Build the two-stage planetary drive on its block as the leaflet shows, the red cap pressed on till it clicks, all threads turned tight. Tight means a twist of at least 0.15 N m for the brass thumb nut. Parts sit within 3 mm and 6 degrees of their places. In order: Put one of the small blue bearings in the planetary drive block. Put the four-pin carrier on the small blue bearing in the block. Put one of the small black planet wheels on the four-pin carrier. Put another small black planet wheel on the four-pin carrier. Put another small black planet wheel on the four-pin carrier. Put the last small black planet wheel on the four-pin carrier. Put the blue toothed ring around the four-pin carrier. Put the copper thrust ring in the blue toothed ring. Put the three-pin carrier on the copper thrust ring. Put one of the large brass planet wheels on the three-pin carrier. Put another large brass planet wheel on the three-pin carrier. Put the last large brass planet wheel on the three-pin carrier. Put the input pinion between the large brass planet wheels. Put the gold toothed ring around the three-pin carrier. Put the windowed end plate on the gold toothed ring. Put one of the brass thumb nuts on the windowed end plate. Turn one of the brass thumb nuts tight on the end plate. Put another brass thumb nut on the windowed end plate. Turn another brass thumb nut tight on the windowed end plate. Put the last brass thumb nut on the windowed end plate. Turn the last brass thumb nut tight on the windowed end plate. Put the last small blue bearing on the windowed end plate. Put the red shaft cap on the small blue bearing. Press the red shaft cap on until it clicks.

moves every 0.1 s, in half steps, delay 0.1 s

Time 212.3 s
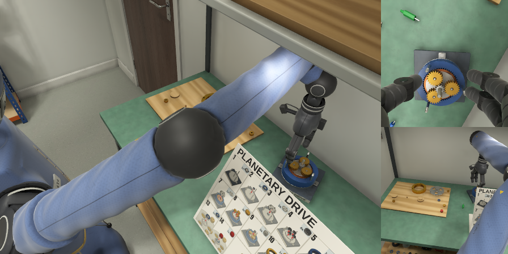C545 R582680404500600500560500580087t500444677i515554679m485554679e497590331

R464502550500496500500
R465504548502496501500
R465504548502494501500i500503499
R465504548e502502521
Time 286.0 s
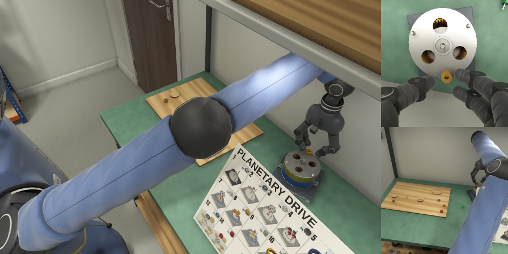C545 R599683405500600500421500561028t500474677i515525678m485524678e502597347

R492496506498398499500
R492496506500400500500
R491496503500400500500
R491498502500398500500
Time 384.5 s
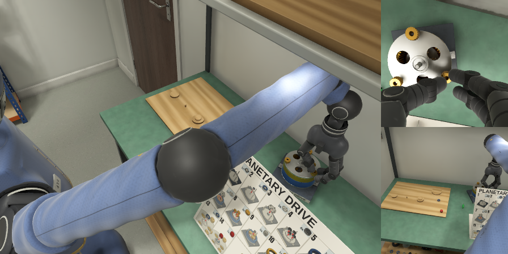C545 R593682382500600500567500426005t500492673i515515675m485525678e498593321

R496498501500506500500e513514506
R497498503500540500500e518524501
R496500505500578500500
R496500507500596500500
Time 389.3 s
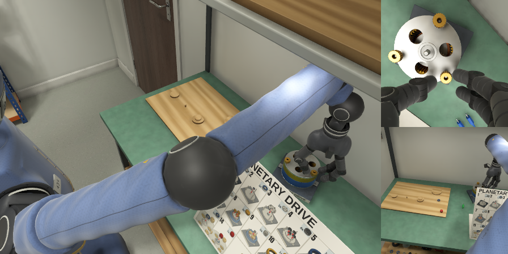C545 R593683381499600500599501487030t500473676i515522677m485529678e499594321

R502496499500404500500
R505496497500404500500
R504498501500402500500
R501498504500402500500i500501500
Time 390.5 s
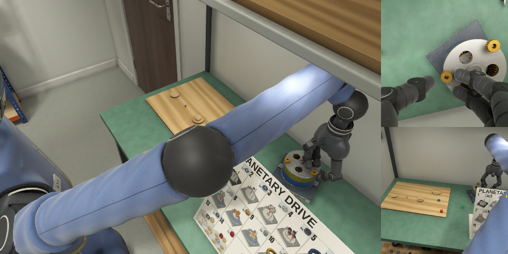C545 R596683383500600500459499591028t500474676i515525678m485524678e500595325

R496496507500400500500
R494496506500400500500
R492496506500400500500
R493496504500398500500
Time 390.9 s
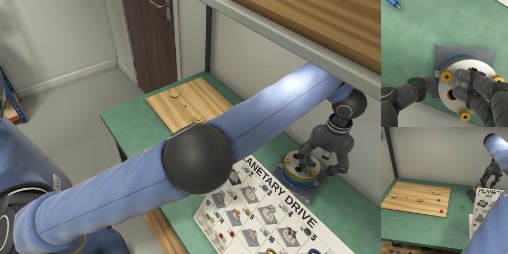C545 R596683384500600500408500540028t500474676i515525678m485524678e500594326

R493496504500398500500
R491498503500398500500
R491496502500400500500
R492496500500400500500
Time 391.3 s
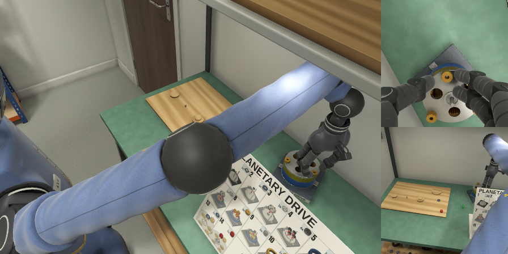C545 R594683385499600500405500468028t500474676i515525678m485524678e499594325

R490496499500398500500
R490498499500398500500
R492496498500398500500
R493496496500400500500
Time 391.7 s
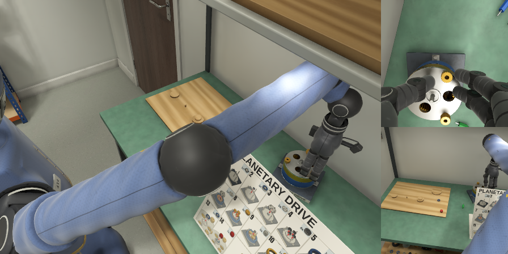C545 R593683384499600500451500413028t500474676i515525678m485524678e499593324

R493496496501400498500
R494496494501402498500
R495496494500404500500
R497496495498404499500
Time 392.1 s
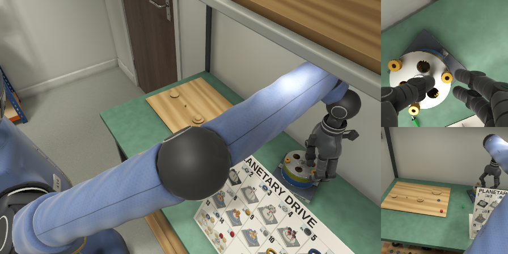C545 R592683383500600500521500402028t500474676i515525678m485524678e498593322

R497498495498410499500
R497496497500442500500
R496496499500478500500
R498496499
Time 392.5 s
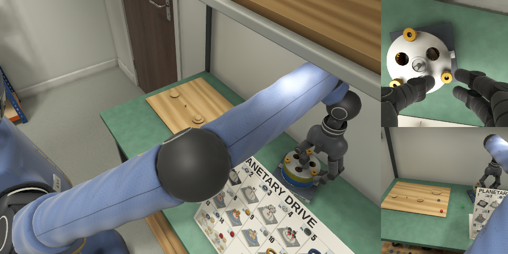C545 R593683382500600500567500426028t500474676i515525678m485524678e498593321

hold
Rt500504502i500496501
R496498501500500500500t500509499i500491497
Rt500509498i500491497
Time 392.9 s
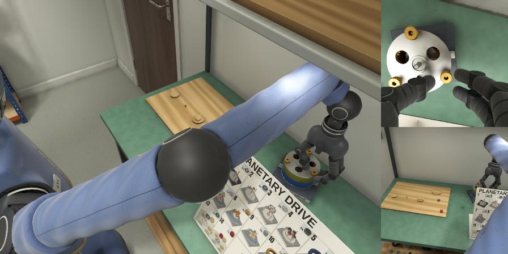C545 R593683382500600500567500426023t500477677i515522678m485524678e498593321

R498496501t500511497i500491497
Rt500510497i500491496
Rt500509498i500492497
Rt500509497i500492496
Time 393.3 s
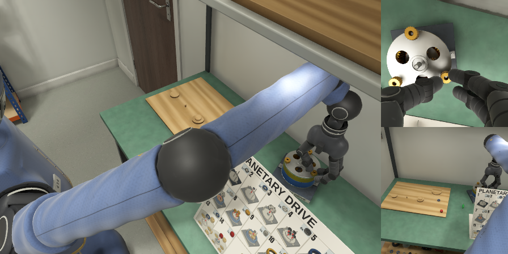C545 R593683382500600500567500426008t500489673i515514675m485524678e498593321

Rt500508498i500492496
Rt500507499
Rt500506500
hold
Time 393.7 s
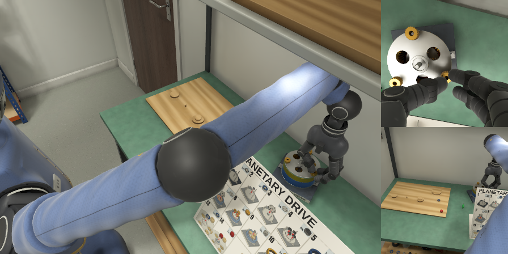C545 R593682382500600500567500426003t500494673i515515675m485524678e498593321

Rt500507498
Rt500509497
R498500499500506500500e512518502
R498500501500540500500e519526499
R499502504500578500500
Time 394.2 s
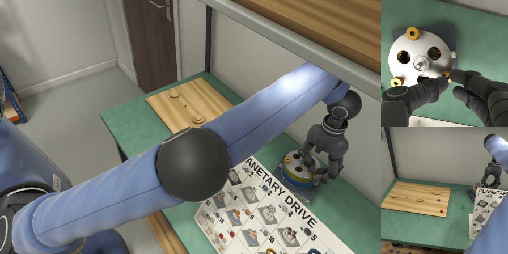C545 R592682383500600500564500423002t500496674i515516675m485524678e499594321

R499502504500598500500e519524499
R499502504500600500500e513516506
R499502504498600499500t500507497e510512509
R501502504498602499500e509510511
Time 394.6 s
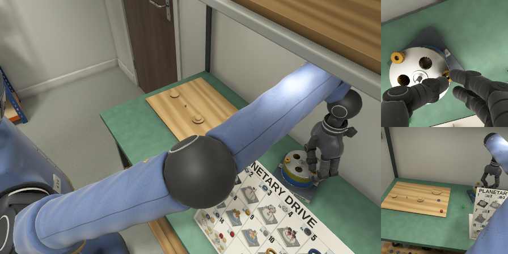C545 R593682384500600501502501400002t500496674i515516675m485524678e501597321

R501502504500602500500e509508513
R501502504500602500500e507508512
R501502502500602500500e509510513
R501502502498604499500e509510513
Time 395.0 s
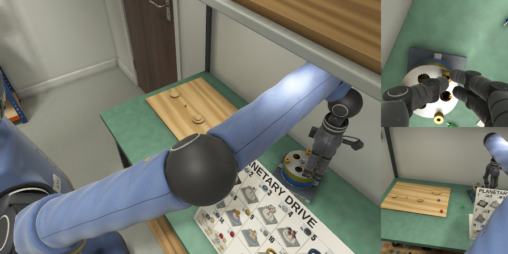C545 R594682385500600501434500425002t500496674i515516675m485524678e502597322

R502502501500604500500e509510513
R502502501500604500500e509510513
R502502501500602500500e509510513
R502502501500602500500e509510511
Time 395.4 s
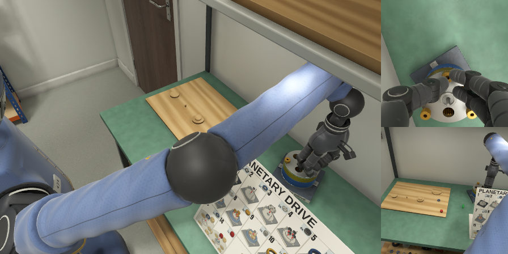C545 R595682384500600500401500489002t500496674i515516675m485524678e502597323

R501502498500602500500e508510509
R501502498500604500500e508510509
R501502498500604500500e508510507
R499502498502602501500e508510502
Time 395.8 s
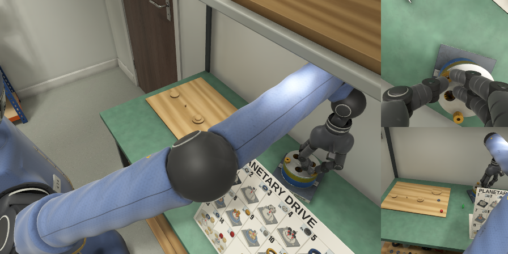C545 R596682383500600500419500559002t500496674i515516675m485524678e502597324

R499502498502600501500e506508500
R499502498502600501500e506508500
R498502499500600500500e506510500
R496502499500600500500e505510497
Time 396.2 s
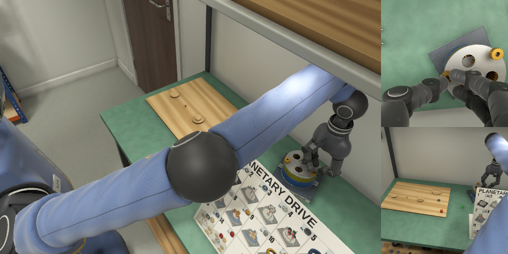C545 R596682382500600500478500598002t500495674i515516675m485524678e502597323

R496502499501598498500e506508494
R496502499502598499500e505508491
R494502498502598499500e504506493
R494502498502598499500e505506491
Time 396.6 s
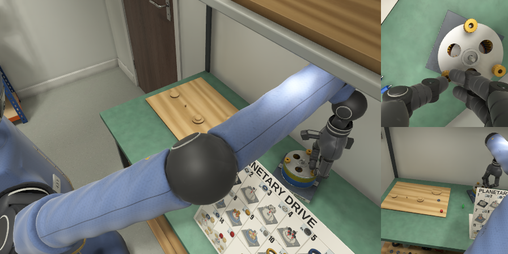C545 R595682381500600500547500588003t500495675i515516675m485524678e502597322

R494502500501598498500e506508494
R494502500501600498500t500505498e506510494
R493502502502600499500e506506494
R495502503502598499500e506506494
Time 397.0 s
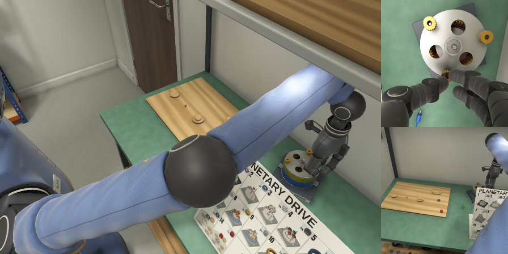C545 R594682381500600499593500537003t500495675i515516675m485524678e501597320

R495502503501598498500e506508495
R494502505501598498500e505508497
R494502505501590498500e505508497
R497502503501556498500
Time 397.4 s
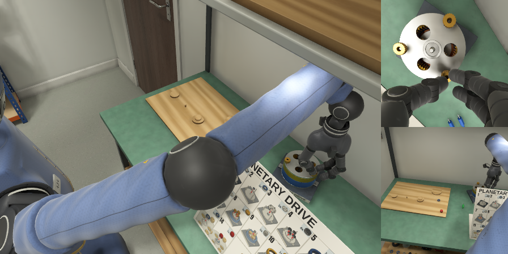C545 R593682382500600500595500468003t500495675i515515675m485524678e501597320

R498502501500522500500
hold
hold
Rt500504498i500493497
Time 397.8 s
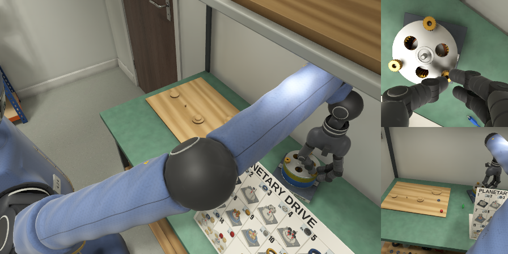C545 R593682382499600500588501453003t500495675i515516675m485524678e501597320

Rt500501499i500498499
Rt500499500i500501500m500501500
Rt500497500i500503500m500503500
Rt500496500i500504500m500504500
R498502499501494498500t500493501i500506501m500505500
R501500498501460498500t500479502i500508502m500505500e498496506
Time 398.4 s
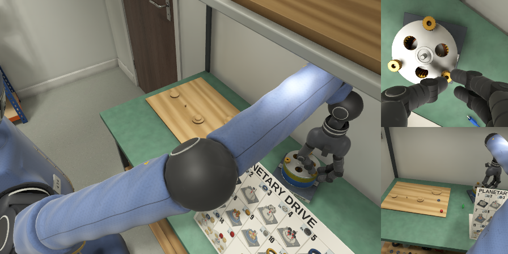C545 R593683382500600500589500454008t500493673i515519675m485528678e501597319

R501498496500424500500t500475503m500502500
R501498498498406499500t500475503i500503502m500499500
R502496499498404499500t500494501m500495500
R504496499500404500500t500503500m500494500
